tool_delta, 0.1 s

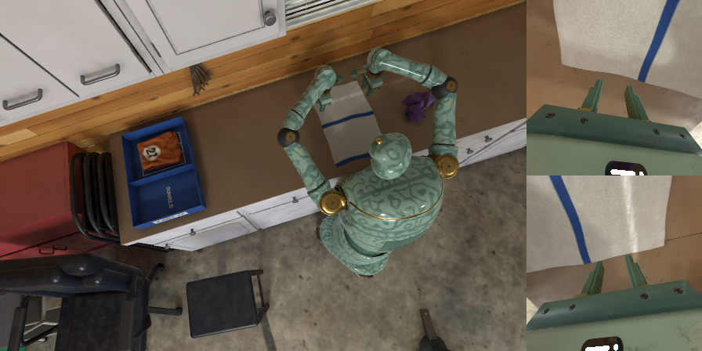R 365 1156 799, -1 100 1, -28 -1 96, 39. L 145 1160 733, -1 100 0, 29 0 -96, 40. Base. Camera 1246, -10 94 32, 99 11 0

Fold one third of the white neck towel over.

R502545512501500500500 L513454511500500501500 B500500500
